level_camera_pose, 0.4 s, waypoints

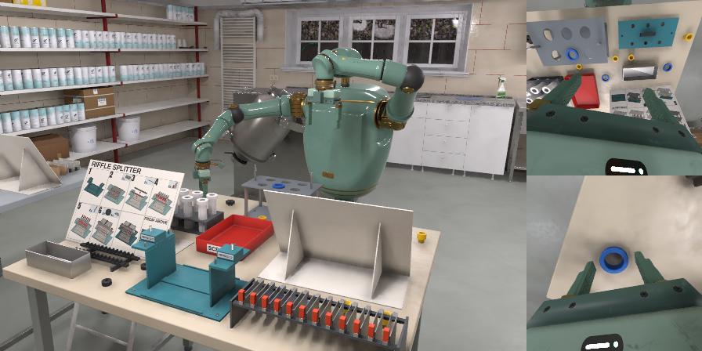R -268 638 1943, -1 100 0, 32 0 -95, 70. L 215 255 1593, 0 100 0, 74 0 -67, 110. Base. Camera 663, 0 27 96, 100 -1 0
R433659736499600500532500405070 L554564648500600500574500433110 B500500500

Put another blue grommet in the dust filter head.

R433660736499600500531500405065
